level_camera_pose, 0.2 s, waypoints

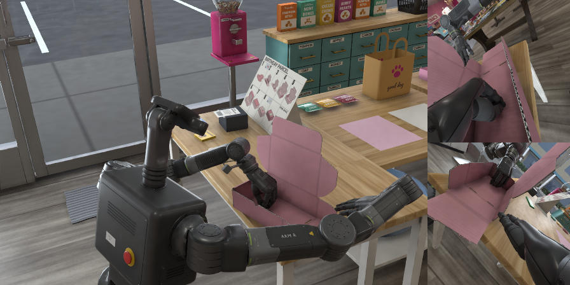R 425 955 1250, -4 100 5, -63 -6 77, 30, tips 56 103 75, 27 144 97, 4 154 102, -17 145 98, -40 123 85. L 122 962 1400, 1 100 -1, -81 1 59, 0, tips 14 -46 122, 22 -49 125, 5 -49 125, -12 -51 122, -28 -53 109. Base. Camera 1738, -2 45 89, 100 5 0
R606739562496600505437494577030t500500500i500500500m500500500r500500500l500500500 L530740600501600499419501559000t500500500i500500500m500500500r500500500l500500500 B500500500

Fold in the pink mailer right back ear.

R606744563496600506436493577030t500501499l500501498 L530744600500600500419500559000t505473485i497517492m500508495r500499500
